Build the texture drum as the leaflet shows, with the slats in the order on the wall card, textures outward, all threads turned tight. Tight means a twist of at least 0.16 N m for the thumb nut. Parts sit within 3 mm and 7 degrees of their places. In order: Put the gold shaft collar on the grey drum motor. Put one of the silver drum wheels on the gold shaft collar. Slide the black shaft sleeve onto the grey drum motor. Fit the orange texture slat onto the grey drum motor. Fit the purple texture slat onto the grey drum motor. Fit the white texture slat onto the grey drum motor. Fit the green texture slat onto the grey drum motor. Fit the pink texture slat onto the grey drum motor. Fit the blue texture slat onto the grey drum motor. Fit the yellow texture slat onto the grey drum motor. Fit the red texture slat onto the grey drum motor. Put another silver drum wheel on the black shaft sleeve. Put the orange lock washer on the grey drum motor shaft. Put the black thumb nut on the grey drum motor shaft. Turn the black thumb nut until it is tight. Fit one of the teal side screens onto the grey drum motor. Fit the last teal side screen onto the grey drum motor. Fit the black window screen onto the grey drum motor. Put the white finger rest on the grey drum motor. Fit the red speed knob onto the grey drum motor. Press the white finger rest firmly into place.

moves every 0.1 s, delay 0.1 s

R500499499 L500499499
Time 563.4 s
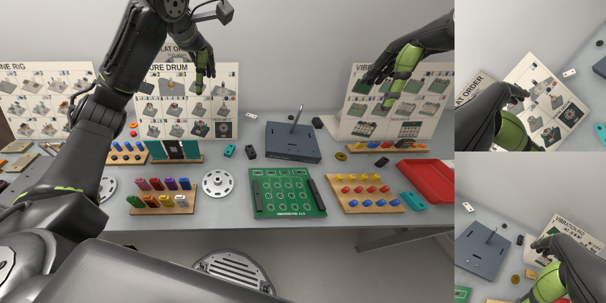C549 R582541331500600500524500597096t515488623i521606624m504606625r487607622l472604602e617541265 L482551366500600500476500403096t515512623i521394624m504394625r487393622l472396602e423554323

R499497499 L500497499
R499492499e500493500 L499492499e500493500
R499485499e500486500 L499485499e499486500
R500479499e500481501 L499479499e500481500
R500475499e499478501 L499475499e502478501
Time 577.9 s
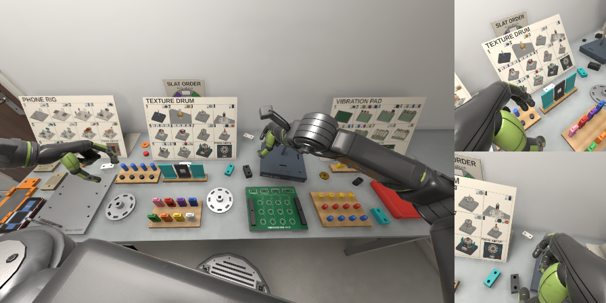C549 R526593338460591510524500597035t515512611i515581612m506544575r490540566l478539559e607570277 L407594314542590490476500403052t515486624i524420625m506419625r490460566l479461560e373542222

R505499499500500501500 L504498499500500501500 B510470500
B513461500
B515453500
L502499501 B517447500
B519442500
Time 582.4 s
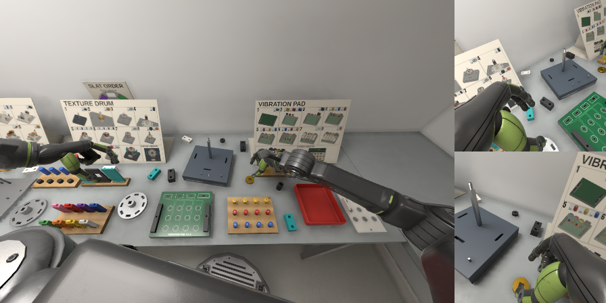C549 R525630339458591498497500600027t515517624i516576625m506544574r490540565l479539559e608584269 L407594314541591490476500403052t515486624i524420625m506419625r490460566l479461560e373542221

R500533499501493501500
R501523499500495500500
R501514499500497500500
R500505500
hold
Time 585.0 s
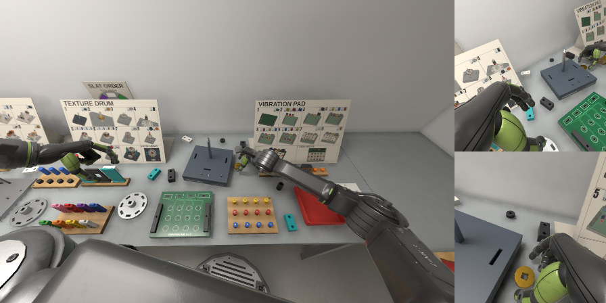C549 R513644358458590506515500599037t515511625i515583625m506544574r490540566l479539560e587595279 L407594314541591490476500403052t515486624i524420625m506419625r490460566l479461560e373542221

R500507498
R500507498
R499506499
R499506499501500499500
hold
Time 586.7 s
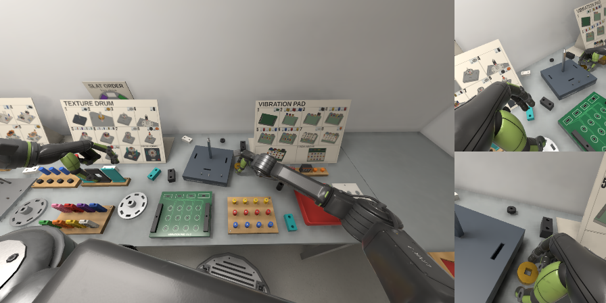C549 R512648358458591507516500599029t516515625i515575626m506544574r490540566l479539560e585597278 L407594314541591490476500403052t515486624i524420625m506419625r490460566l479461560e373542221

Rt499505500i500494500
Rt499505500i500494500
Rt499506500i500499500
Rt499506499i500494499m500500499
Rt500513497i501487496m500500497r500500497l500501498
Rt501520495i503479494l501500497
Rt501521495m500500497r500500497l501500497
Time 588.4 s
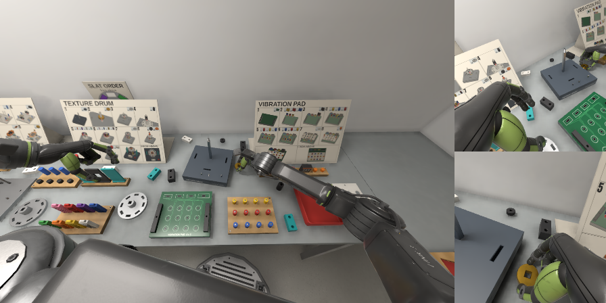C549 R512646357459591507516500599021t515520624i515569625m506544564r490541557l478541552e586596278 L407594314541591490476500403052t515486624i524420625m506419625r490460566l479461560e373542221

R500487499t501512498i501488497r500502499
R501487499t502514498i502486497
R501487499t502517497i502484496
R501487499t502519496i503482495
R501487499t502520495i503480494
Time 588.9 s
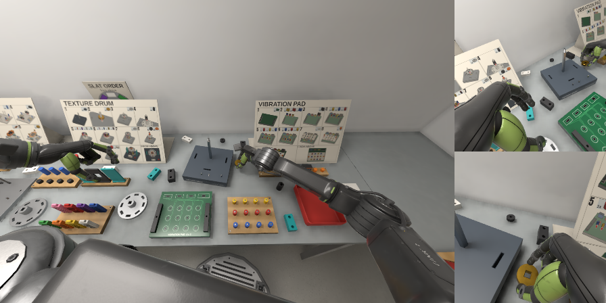C549 R512640357459591507516500599022t516520625i515569625m506545563r490543556l478542551e587594279 L407594314541591490476500403052t515486624i524420625m506419625r490460566l479461560e373542221

R501487499t501521495i503479494
R501488500
R501488500
hold
hold
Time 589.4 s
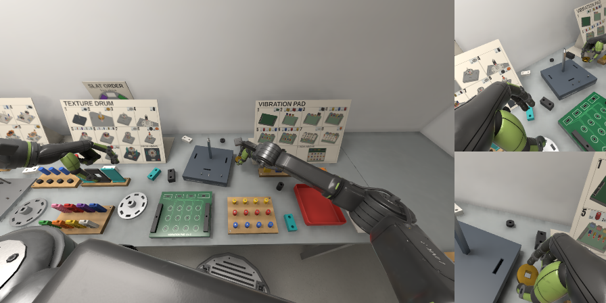C549 R512634358459591507516500599021t515520624i514569625m506545563r490543556l478542551e588591280 L407594314541591490476500403052t515486624i524420625m506419625r490460566l479461560e373542221

hold
R498490499500501500500
R494480500
R491470500500501499500
R490463500500502499500
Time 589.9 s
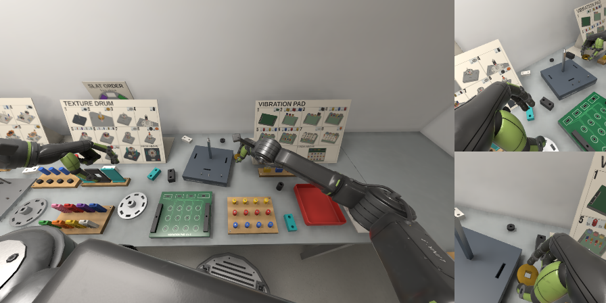C549 R511628358459591508517500598021t515520624i514569625m506545563r490543556l478542551e588589282 L407594314541591490476500403052t515486624i524420625m506419625r490460566l479461560e373542221

R487457501500502499500
R486456502500502498500e485482516
R482458503
R478465503500501499500
R472473504500502499500
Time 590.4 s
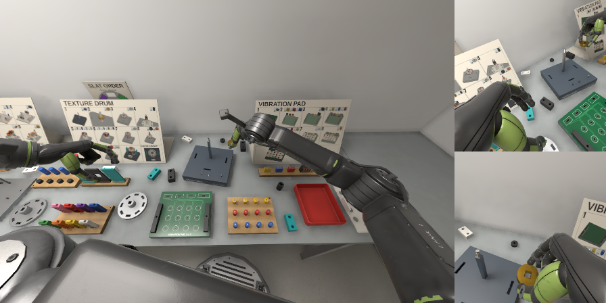C549 R502607359461592509521499598021t515520624i514569625m506545563r490543556l478542551e582580289 L407594314541591490476500403052t515486624i524420625m506419625r490460566l479461560e373542221

R467483505
R464492506e467483513
R464498507e469478512
R471500506e474479509
R480500503e480483506
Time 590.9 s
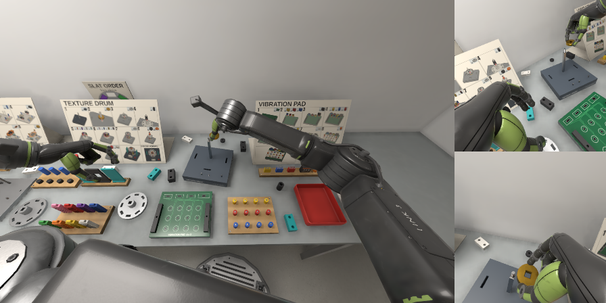C549 R484601363463592509522499598021t515520624i514569625m506545563r490543556l478542551e565569297 L407594314541591490476500403052t515486624i524420625m506419625r490460566l479461560e373542221

R489502502e487488504
R495505501e493495502
R499503499e496499501
hold
R501498499
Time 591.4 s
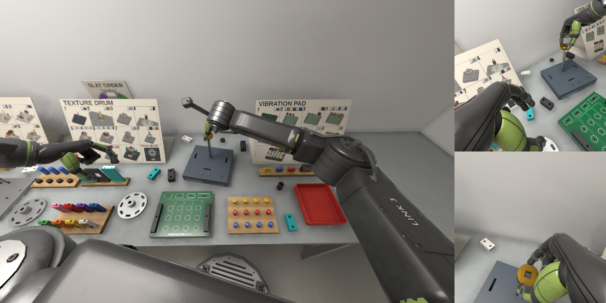C549 R479603364462592509522499598021t515520624i514569625m506545563r490543556l478542551e560564299 L407593314541591490476500403052t515486624i524420625m506419625r490460566l479461560e373542221

hold
R501499499
R500502500
R500505500e497496501
R500506499e498494501
R501505499e498496501
R501506498e498500500
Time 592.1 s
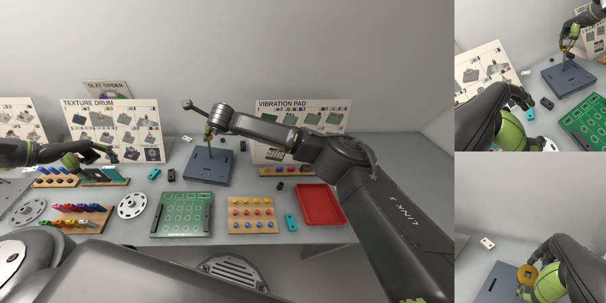C549 R478605365462592509522499598021t515520624i514569625m506545563r490543556l478542551e560563299 L407594314541591490476500403052t515486624i524420625m506419625r490460566l479461560e373542221

R501506499
R501506499
R501507499
R501506499
R501505499
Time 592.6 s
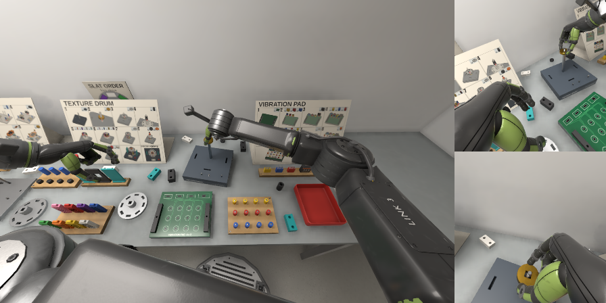C549 R478610365462592509522499598021t515520624i514569625m506545563r490543556l478542551e560565298 L407594314541591490476500403052t515486624i524420625m506419625r490460566l479461560e373542221

R500505499
R500506499
R500506499
R501505498
R501503498
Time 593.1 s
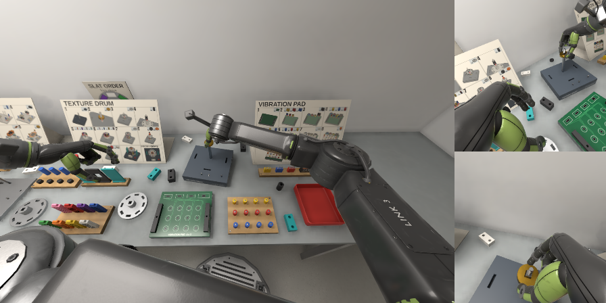C549 R478614365462592509522499598021t515520624i514569625m506545563r490543556l478542551e559567298 L407594314541591490476500403052t515486624i524420625m506419625r490460566l479461560e373542221

hold
hold
Rt503521495
R500499499
R500505499
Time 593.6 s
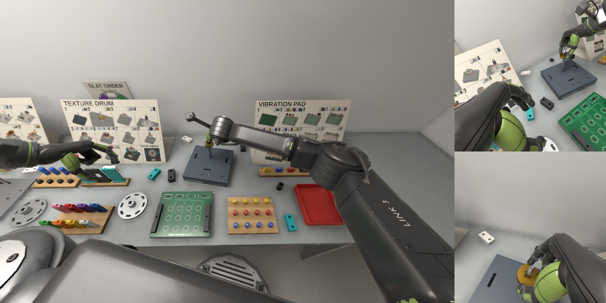C549 R478615364462592509522499598021t515520624i514569625m506545563r490543556l478542551e559567298 L407594314541591490476500403052t515486624i524420625m506419625r490460566l479461560e373542221

R500512499
R500516499500499501500
R500517499
R501517499
R501517498500499501500
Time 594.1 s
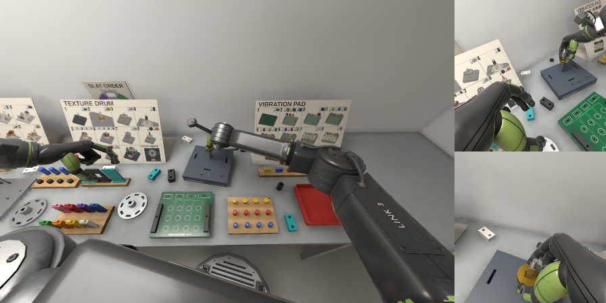C549 R478622365462592509521500598021t515520624i514569625m506545563r490543556l478542551e559571297 L407594314541591490476500403052t515486624i524420625m506419625r490460566l479461560e373542221

R501517499
R501517500501500501500
R501518500501500501500
R501517500
R501513499
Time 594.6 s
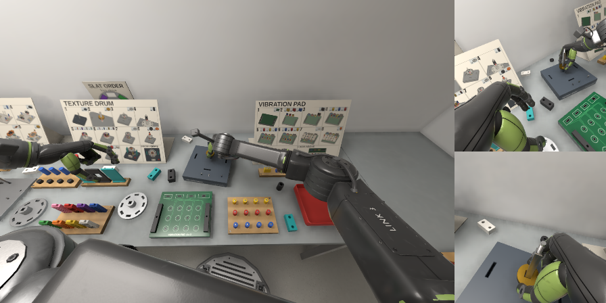C549 R478632365460591509520499598021t516520624i514568625m506545563r490543556l478542551e558576296 L407594314541591490476500403052t515486624i524420625m506419625r490460566l479461560e373542221

R500508499500499501500
R500505499
R500504499
R500504499
R500504498
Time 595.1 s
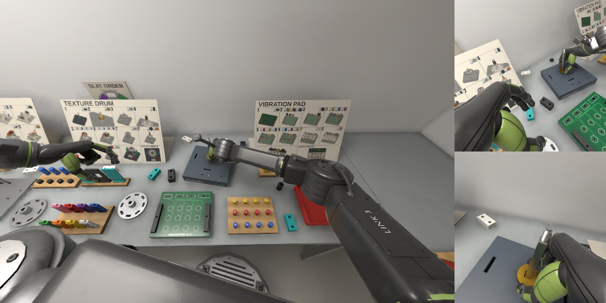C549 R478637365459591508519500598021t516520624i515568625m506545563r490543556l478542551e557579295 L407594314541591490476500403052t515486624i524420625m506419625r490460566l479461560e373542221

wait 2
R500500499t501516497i503485496
Rt500505499i501495499
Rt500499500i500501500
Rt500497500i500503500
Rt500495500i500505500
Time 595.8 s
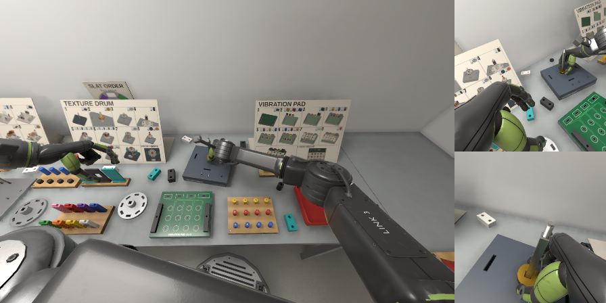C549 R478638365459591508519500598024t516519624i515570625m506545563r490543556l478542551e557580295 L407594314541591490476500403052t515486624i524420625m506419625r490460566l479461560e373542221

Rt500491500i500512500m500499505r500500503l500498504
Rt499490500i500512500m500498507r500499504l500499503
Rt499492500i500511500m500498507r500498507l501498506
Rm500500506r500499504
Rt499501500m500501505r500499506l501499505
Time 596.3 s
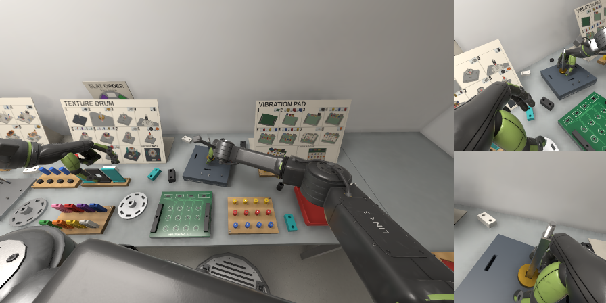C549 R478639365459591508519500598039t516509624i515584625m506542570r490541562l479539556e557580295 L407594314541591490476500403052t515486624i524420625m506419625r490460566l479461560e373542221

Rt500511499i501491499m500501502r500499502l500500502
Rt500520498i501482498m500500497r500500499l500501498
Rt501523497i502479497l501500497
Rt499495501i500505501m500500502r500500502l500500501
Rt498490501i499511501r500500502l500500502
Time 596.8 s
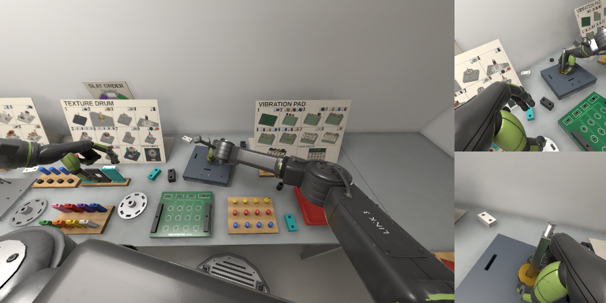C549 R478639364459591508519500598020t516522624i516571624m506543570r490541563l479539557e557580295 L407594314541591490476500403052t515486624i524420625m506419625r490460566l479461560e373542221

Rt498489501i499512501r500500502l500500502
Rt498491500i500503500r500500501l500500501
R502499498t498494500i500499500 Lt500499500
R507496497 L500503498500501500500t500493500i500503500m500503500r500500499l500500499
R512493495t498498500 L500508497500503500500t500498500i500502500m500502500l500500499
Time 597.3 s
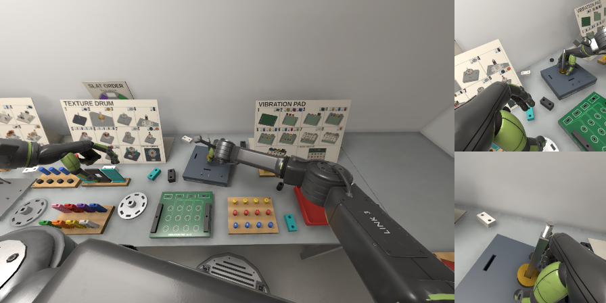C549 R479638364459591508520500598037t515510625i515581625m506543574r490540566l479539559e557580295 L407594314541591490476500403051t515486624i524420625m506419625r490460566l479461560e373542221

R515489494t500502500 L499514497500504500500t500492499i500504500m500504500
R516488493t501504500 L497518496500505500500t500502500i500499500m500501500l500500501
R516488492500499500500t501504500 L496522495501506500500i500499500
R516487490500498500500 L496526495501507501500m500499500
R521484487500497500500 L496527495500507501500
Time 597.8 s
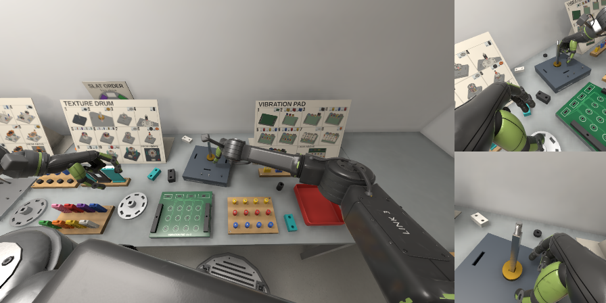C549 R487633361459591508519499598034t515512625i515580625m506543574r490540566l479539559e567577294 L405605312540590486467500406046t515483624i524422625m506423625r490460566l479461560e372545223

R528481484500496500500t500504500i500496500 L496527495500507500500
R531479482500496501500 L498525496500506500500
R532478481499495501500t500504500 L499523496500505501500
R535481481499494500500t500505499i500495499m500500499 L499520497500504501500
R537485481500494500500t500499500i500499500m499500500 L498516497500503500500
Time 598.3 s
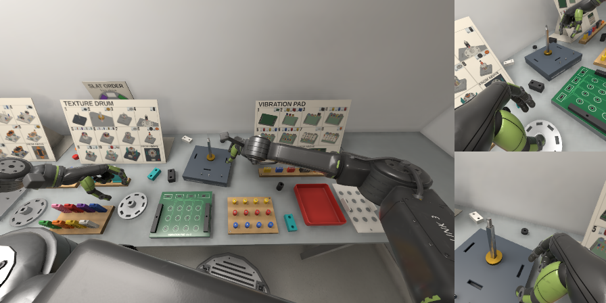C549 R503623352458591505511499599028t515517625i515577625m506543574r490540566l479539559e586571290 L403619310538591481456500410047t515484624i524422625m506422625r490460566l479461560e370549228

R538490481500494501500t500499500m499500500 L499513497500503500500
R539493481499494501500t500499500m500500501 L500512497
R539497482499494500500m501500500 L500511498501501501500
R539501483500494500500 L500511499500501500500
R540505483500494500500 L500511499500501500500
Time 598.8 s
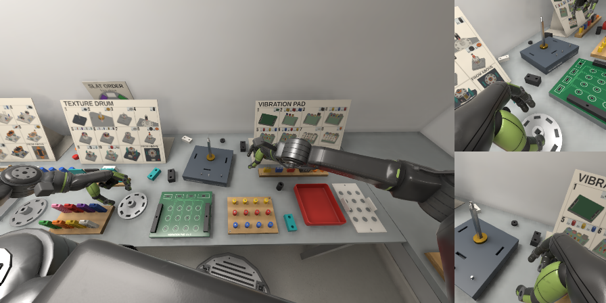C549 R523619343458591501500500600027t515517624i515576625m506543574r490540566l479539559e607566278 L402627309537591480452500412047t515484624i524422625m506422625r490460566l479461560e369552231

R541507484499493500500 L500511499
R541507484500493500500 L501511499
R541507483500494500500 L501512500
R538506483500494500500 L500512500
R533505485500495500500 L500511499
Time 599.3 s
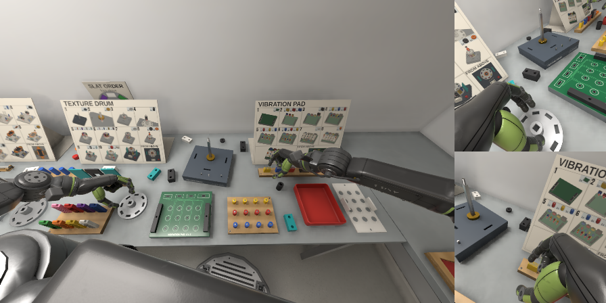C549 R545623334458591496488500599027t515517624i515576625m507543574r490540566l479539559e621562261 L402634310537591479452500412047t515484624i524422625m506422625r490460566l479461560e369554234

R525505489499496500500 L500510499
R516503493499497500500 L500508500
R508501497 L500505500
hold
R501499499
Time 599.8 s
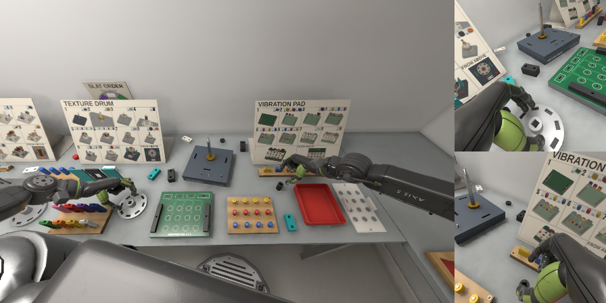C549 R555625330458591493483500599027t515517624i515576625m507543574r490540566l479539559e625560253 L402639310537591480452500412047t515484624i524422625m506422625r490460566l479461560e368556237

hold
L501499499
L501502499
L501506499
L501508499
L501509499500501500500
L501509500
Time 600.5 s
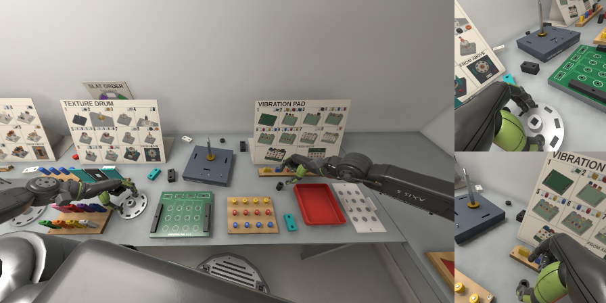C549 R555625330459591493483500599027t515517624i515576625m507543574r490540566l479539559e626559253 L402641309537591479452500412047t515484624i524422625m506422625r490460566l479461560e368556238

L500508500
L500504499
hold
hold
Lt500495500i500505500m500504500
hold
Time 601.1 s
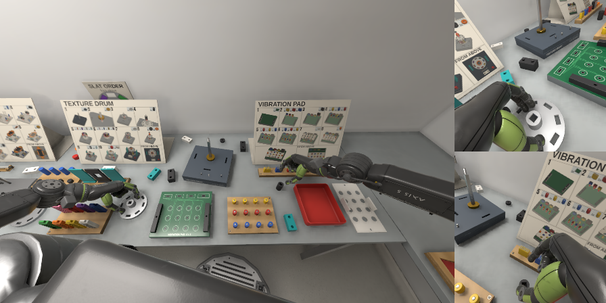C549 R555625330459591493483500599027t515517624i515576625m507543574r490540566l479539559e626559253 L402645310537591479451500413047t515484624i524422625m506422625r490460566l479461560e368558240

Lt500495500i500505500m500504500
Lt500496500i500504500m500504500
Lt500496500i500504500m500504500
Lt500496500i500504500m500504500
Lt500496500i500504500m500504500
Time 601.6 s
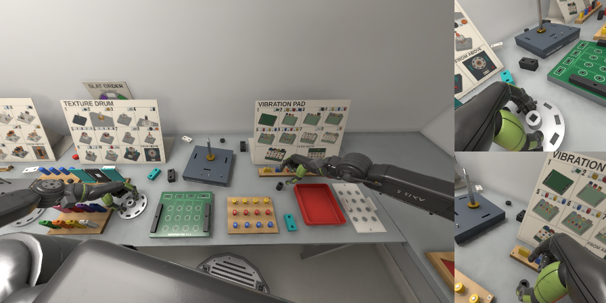C549 R555625330459591493483500599027t515517624i515576625m507543574r490540566l479539559e626559253 L402645309537591479451500413033t515477624i524429625m506429625r490460566l479461560e368558240

Lt500496500i500504500m500504500
Lt500496500i500499500m500504500
Lt500496500i500499500m500504500
Lt500496500m500504500
Lt500495498i500504499m500502499l500500499
Lt501484495i499509498m500507497r500499498l500500497
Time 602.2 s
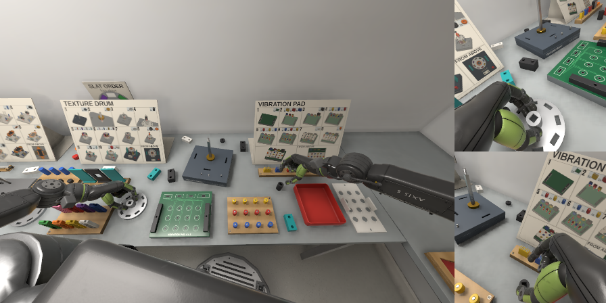C549 R555625330459591493483500599027t515517624i515576625m507543574r490540566l479539559e626559253 L402645310537591479451500413024t516472625i524431625m506434626r490460566l479461560e368558240

Lt502474490i498513496m500512494r500500497l501500497
Lr500500497
Lt502478493m500511496r500500497l501499497
Li499511498r500500497
Lr500500497l500500498
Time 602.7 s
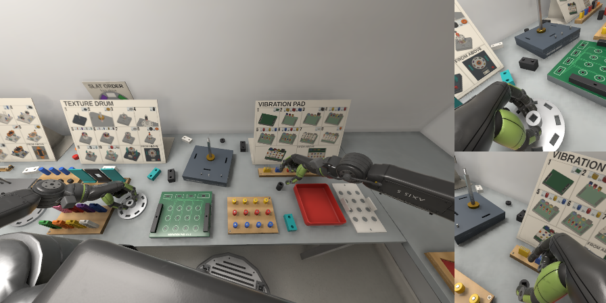C549 R555625330459591493483500599027t515517624i515576625m507543574r490540566l479539559e626559253 L402645309537591479451500413021t515470624i523434625m506435625r490460562l479460556e368558240

Li499511497r500500497l500500498
hold
Lr500499498l500499498
hold
L502498500
Lr499499499l500499499
hold
